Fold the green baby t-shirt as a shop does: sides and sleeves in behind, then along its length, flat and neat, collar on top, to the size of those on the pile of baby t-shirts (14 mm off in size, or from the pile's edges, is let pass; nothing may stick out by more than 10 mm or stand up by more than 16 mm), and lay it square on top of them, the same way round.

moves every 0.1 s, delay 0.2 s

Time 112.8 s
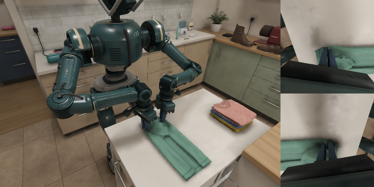C535 R507646382509600503435503576009e431589357 L529649397493600494534496406005e578606458

hold
hold
L501505499
hold
hold
L501504500
hold
hold
hold
L501505499
hold
L501504500
hold
hold
hold
hold
L501505499
hold
hold
L501504500
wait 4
R500501499500501500500 L501501500
R500497499 L501497500
R500492499501501501500 L501492500501499500500
R500488499501501501495 L501488500
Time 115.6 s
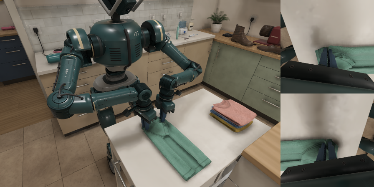C535 R507645382509600503435503576008e431589357 L529649397493600494534496406005e578606458

R500486499 L500486500501499501500
R500485500501501500500 L500485500501499501500
R500484499 L500484500501499501500
R500483500501501501500 L500484500501499501500
R500483500502502501500 L500484501502499501500
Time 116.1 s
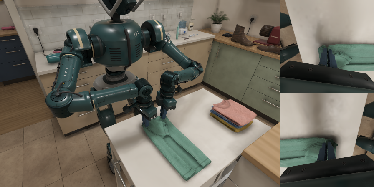C535 R507639382508600504437502577005e432586356 L530642397492600495536498407004e579604456

R501483499502502501500 L501483500502499501500
R501483498502501501500 L501483499502499501500e505487494
R502483498502501501500 L501483499502499502500e507482494
R502484498502502501500 L502484499502498502500e506483495
R502485498502502501500 L502485499502498502500e505485496
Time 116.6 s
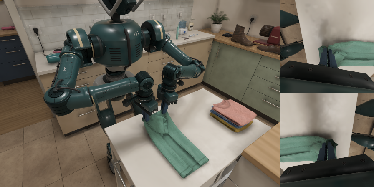C535 R507630382507600507438499579005e432582355 L530633396490600498538501407004e580600453

R502486498502501501500 L502486498502498501500e505485495
R502487497502502501500 L502487497502498501500e504485495
R503488496502502501500 L503489496502498501500e503486495
R504489495502502501500 L503490496502499501500e502487495
R503492495502502501500 L503491496502499501500e502488496
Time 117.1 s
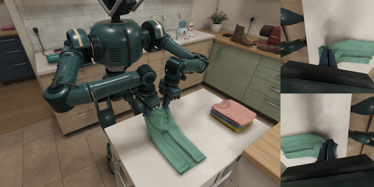C535 R508622380505599511441494581005e434579355 L531625395488599500541506409004e583591450

R503493495502502501500 L503492495502498501500e502487496
R503494496501501501500 L503494496e502489497
R502495496501501501500 L502495497501499500500e501491497
R501497498 Le501494499
L500499499
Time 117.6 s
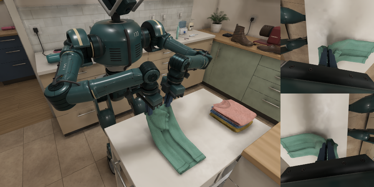C535 R510617378504599514444491582005e436576355 L532620393486599503544509411004e584584448

hold
hold
hold
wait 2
R498500504 L498500504
R495500508499499500500 L496501508500501500500
